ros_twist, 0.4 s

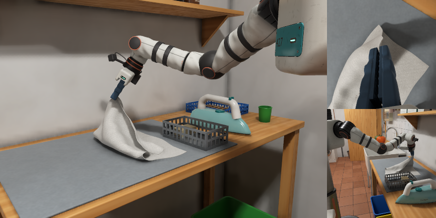R 551 -492 167, 56 0 -83, 4 -100 3, 2. Camera 293 469 317, 8 -98 -20, -100 -8 -1

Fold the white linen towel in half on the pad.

twist: {linear: {x: -0.073, y: -0.114, z: -0.065}, angular: {x: -0.04, y: -0.07, z: -0.32}}
gripper: {position: 0.000}
